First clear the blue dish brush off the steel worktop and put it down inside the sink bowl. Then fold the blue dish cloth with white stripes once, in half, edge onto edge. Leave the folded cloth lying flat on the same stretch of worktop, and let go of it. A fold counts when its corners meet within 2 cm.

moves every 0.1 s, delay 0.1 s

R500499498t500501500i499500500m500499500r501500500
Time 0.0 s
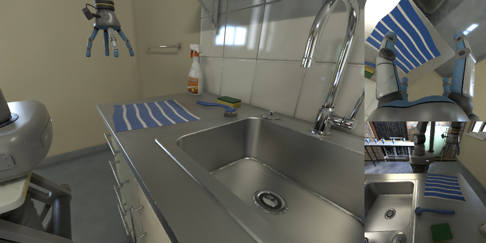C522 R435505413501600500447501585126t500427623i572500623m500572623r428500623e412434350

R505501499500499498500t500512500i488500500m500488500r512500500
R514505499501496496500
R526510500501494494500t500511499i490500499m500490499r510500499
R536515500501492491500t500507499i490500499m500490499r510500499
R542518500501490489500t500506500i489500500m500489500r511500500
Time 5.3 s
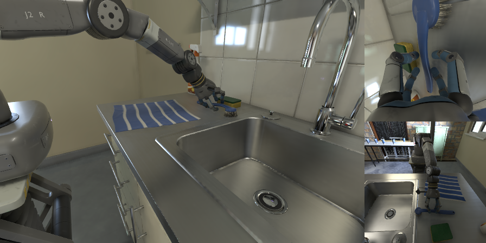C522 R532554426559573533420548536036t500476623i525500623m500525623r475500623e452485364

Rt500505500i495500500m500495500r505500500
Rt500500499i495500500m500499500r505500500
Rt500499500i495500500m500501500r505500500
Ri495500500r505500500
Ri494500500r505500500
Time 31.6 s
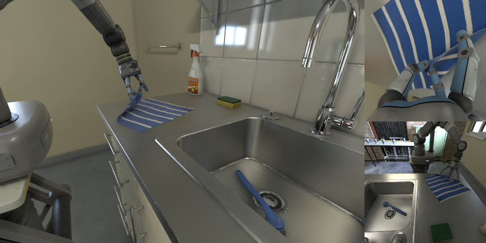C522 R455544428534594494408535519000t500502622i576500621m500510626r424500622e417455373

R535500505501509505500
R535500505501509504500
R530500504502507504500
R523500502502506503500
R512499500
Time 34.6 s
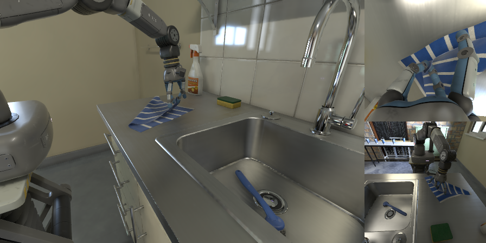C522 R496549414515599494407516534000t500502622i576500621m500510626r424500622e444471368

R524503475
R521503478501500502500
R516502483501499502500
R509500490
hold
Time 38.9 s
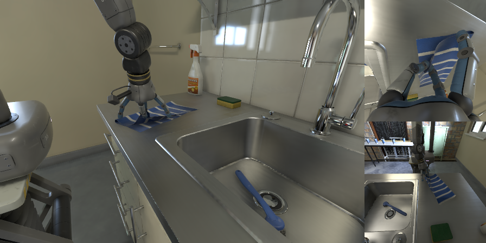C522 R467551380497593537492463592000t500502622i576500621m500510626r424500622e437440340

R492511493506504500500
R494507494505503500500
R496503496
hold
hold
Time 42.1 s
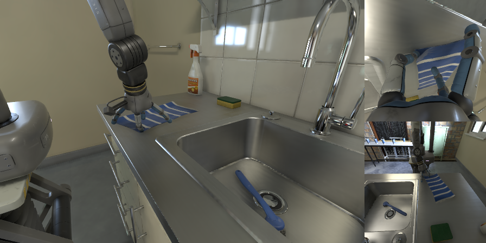C522 R465556379497592540493460591056t500470626i589500614m500539627r410500613e440442341

R499501495495500501500t500470494m500508498r497500498
R500501495495500501500t500476494i503500498r498500499
R500499491494500500500t500482495i501500499
R501497487493500500500t500491497
R501496484491500500500t500505502
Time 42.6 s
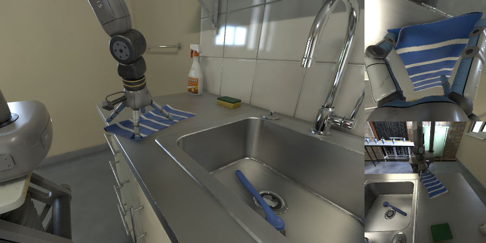C522 R465555376498596529493471595122t500427619i596500609m500562623r404500608e437441341

R502494484490500500500t500512505
R504486491491503500500t500512505i502500498
R506478499493507500500t500508503
R508477509495509500500
R511480519496511501500
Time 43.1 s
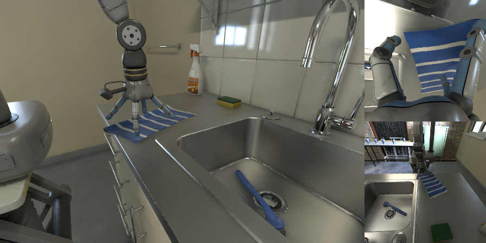C522 R467549371499599513498487599112t500437623i594500610m500562623r405500609e433438340

R514489530497513501500
R516498537498514501500
R516503540498513501500
R516504541497513501500
R515503540498513500500
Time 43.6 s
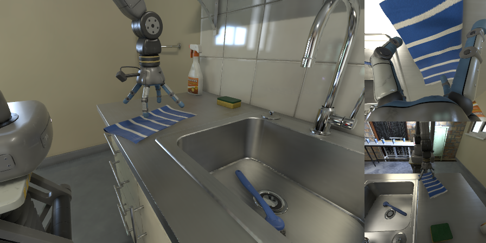C522 R475545390500600506523494597110t500438623i594500610m500562623r405500609e437446352

R515503539498513500500
R515503538498513501500
R515503536498512501500
R511501527499508500500
R507500517500505499500
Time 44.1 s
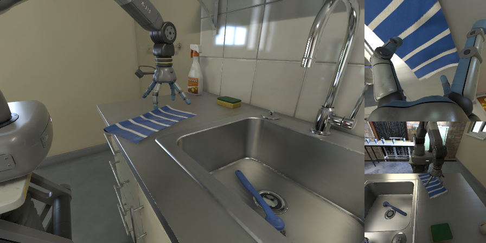C522 R482547410499600500544500590110t500438623i594500610m500562623r405500609e441460363

R503499507
R501499501501501500500
hold
hold
R495502492500502499500
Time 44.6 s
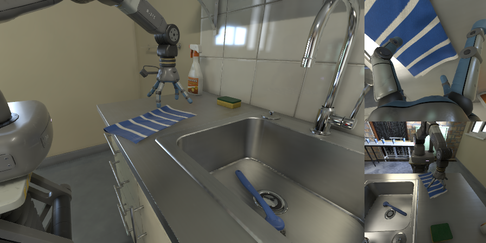C522 R484548414500600500549500587110t500438623i594500610m500562623r405500609e442465366

R489505484500504499500
R486507480501505500500
R486508480501505500500
R490509485500503500500
R494510491500502500500
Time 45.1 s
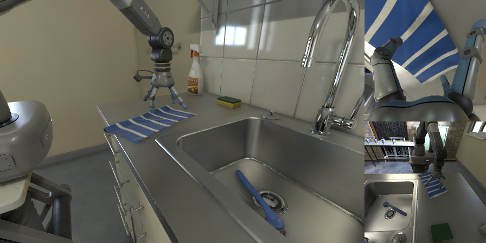C522 R479551407500600501554499584110t500438623i594500610m500562623r405500609e440458363

R496510495
R498509497
R499505498
R500501498
hold
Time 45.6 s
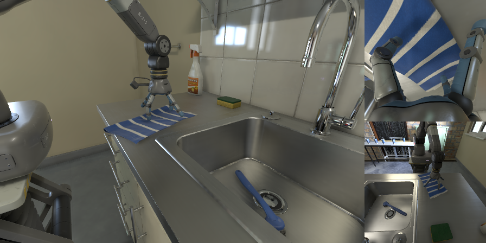C522 R477557405500600501556499583110t500438623i594500610m500562623r405500609e440459363

hold
hold
R499500499
R499501499
R500502499
R500502499
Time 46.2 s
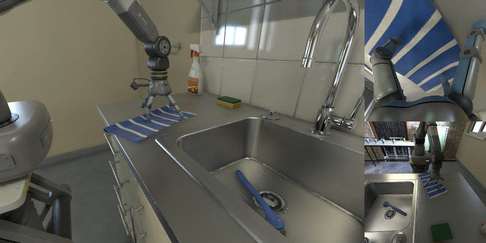C522 R477557405500600501556499583110t500438623i594500610m500562623r405500609e440459363

R500502499
R499502498
R499502498
R500502499
R500501499
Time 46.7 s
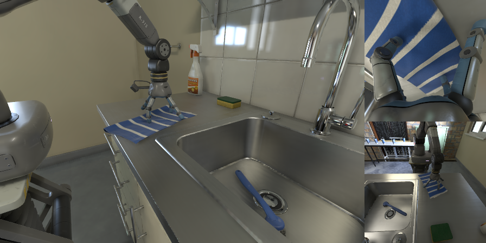C522 R477559405500600501556499583110t500438623i594500610m500562623r405500609e441460363

R499499499
hold
R500499498t500501500
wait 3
R499499499
R498499500
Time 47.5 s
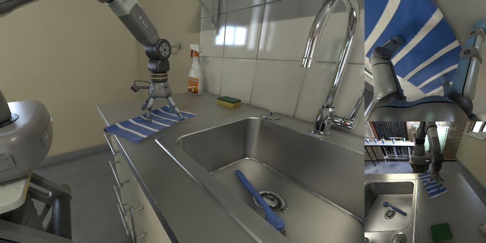C522 R477559405500600501556499583110t500438623i594500610m500562623r405500609e441460363

R497500502500499500500
R496500503500498500500
R495500503500498500500
R495500503500498500500t500501501
R496500503500498500500
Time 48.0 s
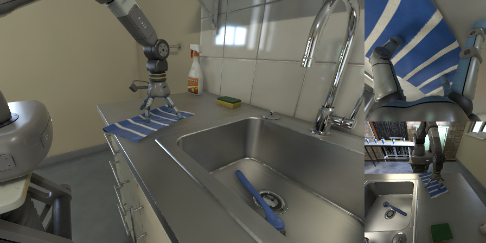C522 R475559406500600500554500584111t500438623i594500610m500562623r405500609e440460364

R496500502501498500500m500500501
R496501502501498500500
R497501502
hold
Rm500499500
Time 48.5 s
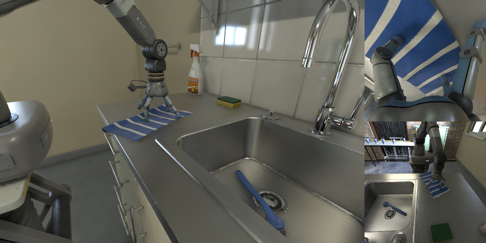C522 R474559408500600501551500586111t500438623i594500610m500562623r405500609e439461365

hold
R500501499
R503500503
R506500507t500502500
R508500509
R509500509
R510500509
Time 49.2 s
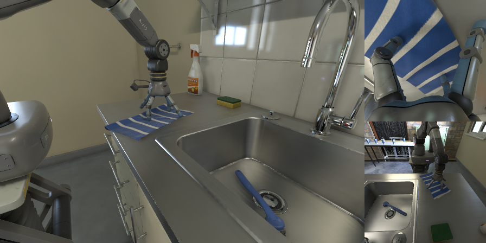C522 R476559411500600501551500586110t500438623i594500610m500561623r405500609e440463366

R509500509m500501500
R508500508
R508500507
R505500504
Rt500501500
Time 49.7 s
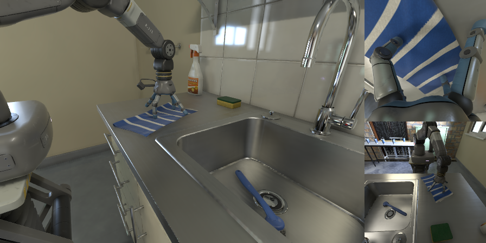C522 R481559416500600501551500586110t500438623i594500610m500562623r405500609e442471369

hold
R500500499
R500499499
R500497500
R501495501
R499496504
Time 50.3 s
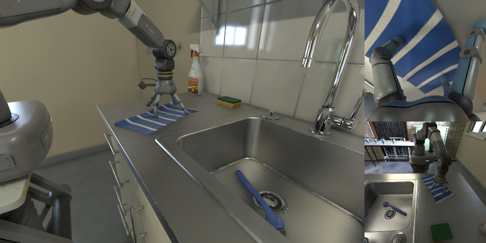C522 R481559417500600501551500586110t500439623i594500610m500562623r405500609e442471369

R497497506t500499500
R495497507
R493498507
R491499506
R491499505
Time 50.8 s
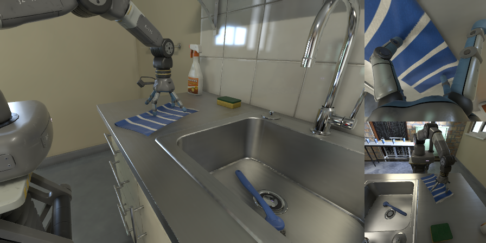C522 R478558421500600501551499586110t500438623i595500610m500562623r405500609e441472370

R491498505
R491499505
R491499505
R491499505
R491498506
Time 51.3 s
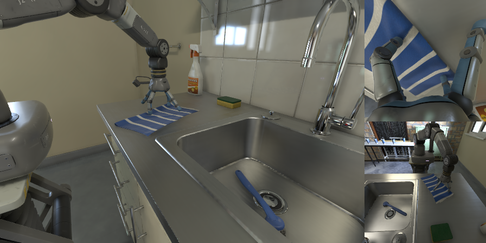C522 R474558424500600501551499586110t500438623i595500610m500562623r405500609e438472372

R491498506
R491499505
R491499505
R491499505
R491499505
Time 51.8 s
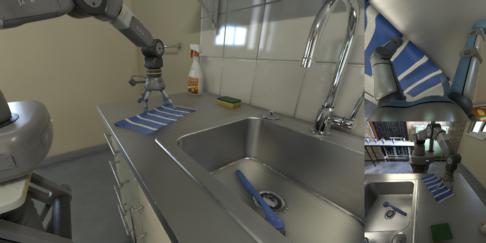C522 R468558428500600501551499586110t500438623i595500610m500562623r405500609e435472374

R491498505
R491498506
R492496506
R493492505
R494482503
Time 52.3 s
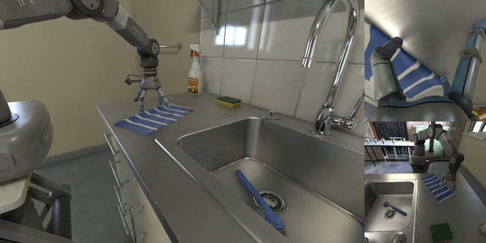C522 R464557431500600501551499586110t500438623i595500610m500562623r405500609e433473376

R496474501
R497473500
R498477499
R499486499
hold
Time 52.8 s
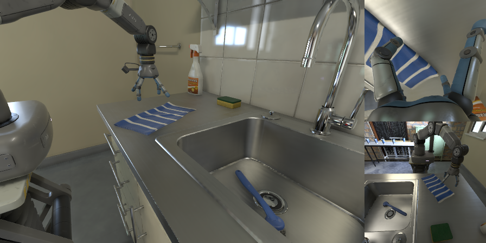C522 R462546432500600501551499586110t500438623i595500610m500562623r405500609e431467374

hold
hold
R494488495t500490500m500511500
R488477492t500491501
R483468489t500492500
R481463488t500497500
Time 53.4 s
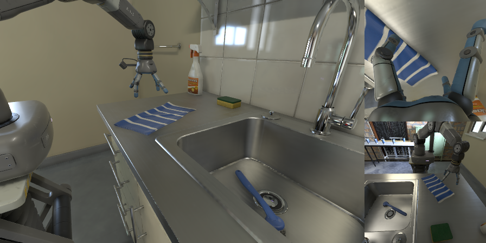C522 R459539431500600501551499586126t500430624i595500610m500572623r405500609e428458371

R480462488
R481465488
R486472490
R491480494
R495490496
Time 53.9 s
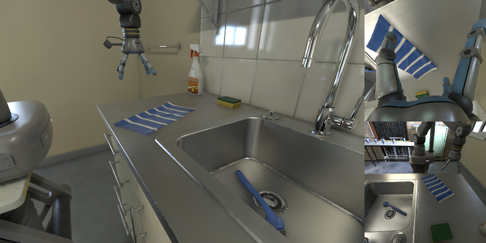C522 R450522425500600501551499586126t500428623i595500610m500573623r405500609e422446364

R498496498
hold
hold
hold
hold
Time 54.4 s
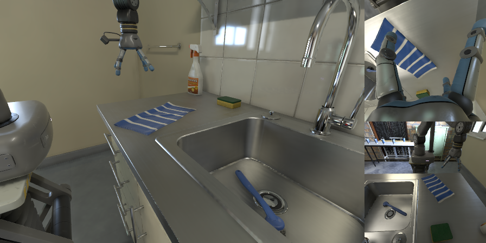C522 R449520425500600501551499586126t500428623i595500610m500573623r405500609e422446364

hold
hold
hold
hold
hold
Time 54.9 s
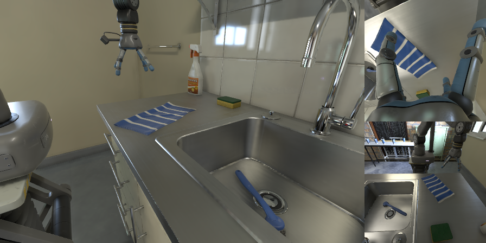C522 R450520425500600501551499586126t500428623i595500610m500573623r405500609e422446364

done
